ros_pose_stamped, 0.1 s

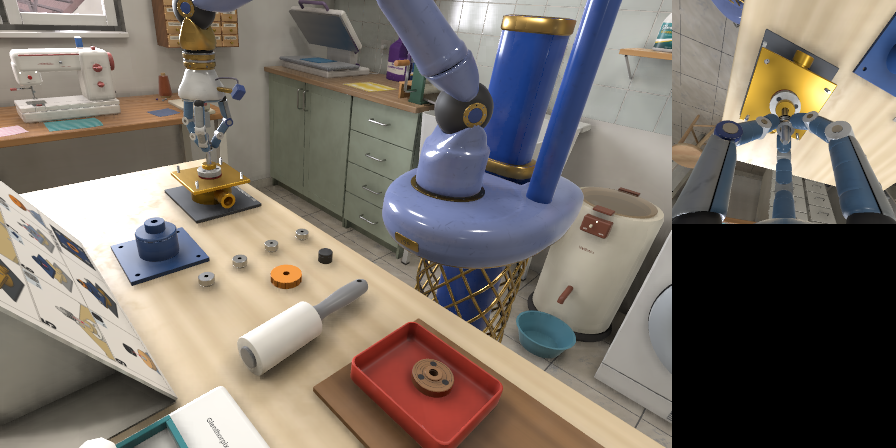R 448 -349 134, 0 0 -100, 99 -12 0, 15, tips 0 -15 146, 14 9 146, -13 7 146. Base. Camera 801 448 410, -60 -64 -48, -75 65 6
pose: {position: {x: 0.4478, y: -0.3488, z: 0.1340}, orientation: {x: -0.747, y: -0.665, z: -0.002, w: 0.002}}
gripper: {position: 0.0148}
thumb: {thumb_x: 0.0000, thumb_y: -0.0146, thumb_z: 0.1461}
index: {index_x: 0.0142, index_y: 0.0086, index_z: 0.1463}
middle: {middle_x: -0.0130, middle_y: 0.0074, middle_z: 0.1462}
base: {forward: 0.0000, left: 0.0000, turn_left: 0.000}

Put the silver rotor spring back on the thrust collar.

pose: {position: {x: 0.4478, y: -0.3488, z: 0.1281}, orientation: {x: -0.747, y: -0.665, z: -0.002, w: 0.001}}
gripper: {position: 0.0005}
thumb: {thumb_x: 0.0000, thumb_y: -0.0066, thumb_z: 0.1423}
index: {index_x: 0.0027, index_y: 0.0029, index_z: 0.1403}
middle: {middle_x: -0.0019, middle_y: 0.0033, middle_z: 0.1404}
base: {forward: 0.0001, left: 0.0000, turn_left: 0.000}
